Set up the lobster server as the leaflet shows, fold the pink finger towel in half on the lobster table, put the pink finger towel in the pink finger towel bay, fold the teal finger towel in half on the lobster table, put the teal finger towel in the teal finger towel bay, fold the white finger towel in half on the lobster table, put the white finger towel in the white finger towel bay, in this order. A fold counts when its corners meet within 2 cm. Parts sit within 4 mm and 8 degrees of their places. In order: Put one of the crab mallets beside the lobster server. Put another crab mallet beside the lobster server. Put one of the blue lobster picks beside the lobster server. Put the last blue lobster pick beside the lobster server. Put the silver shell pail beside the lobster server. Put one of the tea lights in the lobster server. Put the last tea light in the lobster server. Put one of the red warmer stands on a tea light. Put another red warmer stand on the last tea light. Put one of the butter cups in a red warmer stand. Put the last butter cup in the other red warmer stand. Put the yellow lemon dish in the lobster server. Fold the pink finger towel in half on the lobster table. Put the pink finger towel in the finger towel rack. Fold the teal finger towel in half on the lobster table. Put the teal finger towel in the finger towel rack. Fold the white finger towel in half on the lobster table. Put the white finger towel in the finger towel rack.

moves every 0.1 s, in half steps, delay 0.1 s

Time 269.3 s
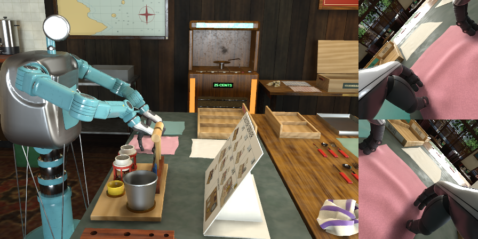C517 R464648619500600498600500497035t515520624i521571626m504571625e410582555 L469649668502600502401502513024t516470623i521430625m504432625e412598737

R498510499t501501500i500493500m500495500 Lt503471487i499525491m500511496
Ri500492499m500495500 L498510501i499519493m500509497
Ri500497499m500495500 Lt502487494m500506499
R500500500500500500500m500495500 L500500500500500500500t499515508i500490503m500497504
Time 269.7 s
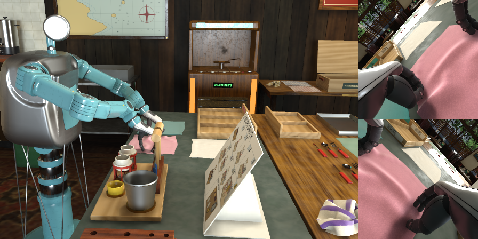C517 R464648619501600498600499497030t515521625i521568626m504564625e410582555 L469649668502600502401501513000t516450616i521443622m504444621e412599737

Rm500495500 Lt499514507m500497504
Rm500495500 Lt499509506m500499503
Rm500495500 Lt500501502m500502502
Rm500495500 Lt500499501m500503501
